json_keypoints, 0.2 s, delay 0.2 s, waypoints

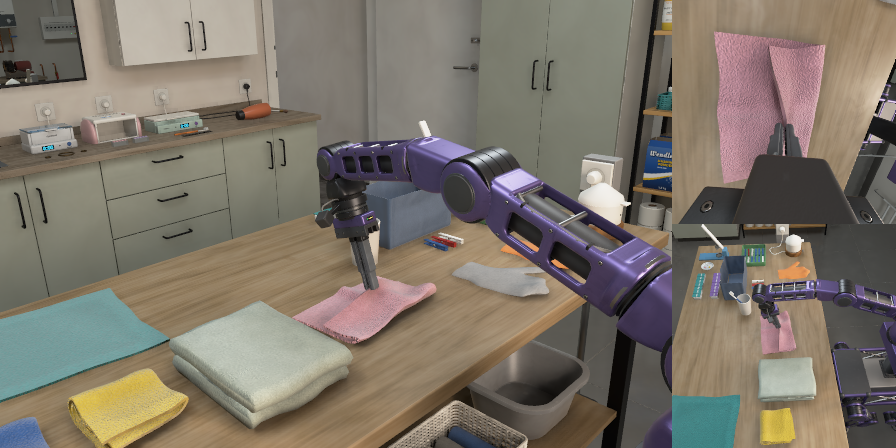R 637 -87 57, -29 -4 -96, -95 -8 29, 3. Camera -108 663 554, 70 -63 -33, -68 -74 -4
{"arm": {"points": [671.1, -82.6, 172.1, 647.5, -86.6, 54.0, 625.8, -88.3, 60.5]}}

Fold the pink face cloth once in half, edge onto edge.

{"arm": {"points": [693.7, -79.4, 176.6, 694.4, -83.8, 56.3, 674.5, -85.3, 57.9]}}
